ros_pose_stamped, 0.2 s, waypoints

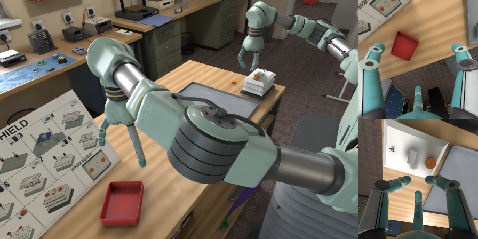R 501 -413 136, 1 0 -100, 33 94 0, 36, tips 0 -26 147, 23 13 147, -23 13 147. L 579 328 220, 0 0 -100, 0 -100 0, 142, tips 0 82 147, 71 -41 147, -71 -41 147. Base. Camera 207 631 655, 45 -64 -62, -84 -54 -5
right_pose: {position: {x: 0.5006, y: -0.4127, z: 0.1361}, orientation: {x: 0.169, y: 0.986, z: -0.002, w: 0.003}}
right_gripper: {position: 0.0361}
right_thumb: {thumb_x: 0.0000, thumb_y: -0.0262, thumb_z: 0.1466}
right_index: {index_x: 0.0226, index_y: 0.0127, index_z: 0.1466}
right_middle: {middle_x: -0.0225, middle_y: 0.0130, middle_z: 0.1467}
left_pose: {position: {x: 0.5788, y: 0.3279, z: 0.2204}, orientation: {x: -1.000, y: 0.000, z: 0.001, w: 0.001}}
left_gripper: {position: 0.1421}
left_thumb: {thumb_x: 0.0000, thumb_y: 0.0820, thumb_z: 0.1466}
left_index: {index_x: 0.0711, index_y: -0.0410, index_z: 0.1465}
left_middle: {middle_x: -0.0711, middle_y: -0.0410, middle_z: 0.1465}
base: {forward: 0.0000, left: 0.0000, turn_left: 0.000}

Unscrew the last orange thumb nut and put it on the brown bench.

right_pose: {position: {x: 0.4762, y: -0.4007, z: 0.1337}, orientation: {x: 0.418, y: 0.908, z: 0.002, w: 0.003}}
right_gripper: {position: 0.0362}
right_thumb: {thumb_x: 0.0000, thumb_y: -0.0263, thumb_z: 0.1466}
right_index: {index_x: 0.0225, index_y: 0.0122, index_z: 0.1466}
right_middle: {middle_x: -0.0231, middle_y: 0.0127, middle_z: 0.1467}
left_pose: {position: {x: 0.5789, y: 0.3282, z: 0.2204}, orientation: {x: -1.000, y: 0.000, z: 0.001, w: 0.001}}
base: {forward: 0.0002, left: -0.0002, turn_left: 0.000}
